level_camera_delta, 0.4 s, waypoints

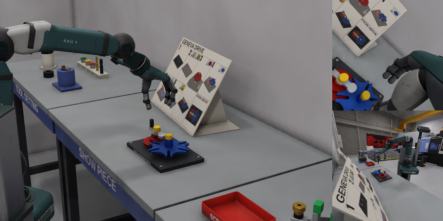R -32 571 1639, 4 100 2, 88 -4 48, 51, tips 15 14 124, 24 79 125, 7 79 125. Base. Camera 762, 0 34 94, 100 1 0

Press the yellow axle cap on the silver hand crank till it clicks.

done
